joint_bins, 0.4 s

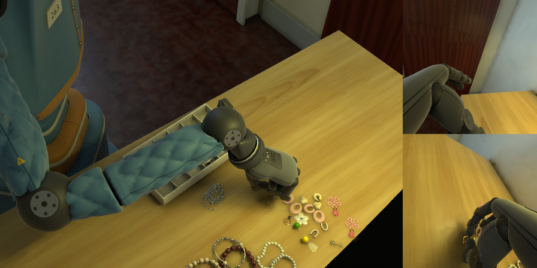R joints 49 41 -40 97 -144 70 -149, 624 -273 13, 0 0 -100, 100 9 0, 0, tips 17 35 108, 25 53 109, 6 44 66, -13 42 59. L joints 72 39 -52 142 26 -109 130, 523 138 275, 57 -53 -63, -70 -72 -2, 96, tips 17 13 122, 29 -106 124, 6 -107 125, -18 -107 121. Torso joints 255. Camera 531 -858 866, -5 63 -77, 99 13 4

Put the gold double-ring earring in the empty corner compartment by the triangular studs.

134 130 129 133 133 136 129 0 128 128 128 128 128 128 128 128 128 128 128 128 128 128 128 128 128 128 128 255 128 128 128 128 128 128 128 128 128 128 128 128 128
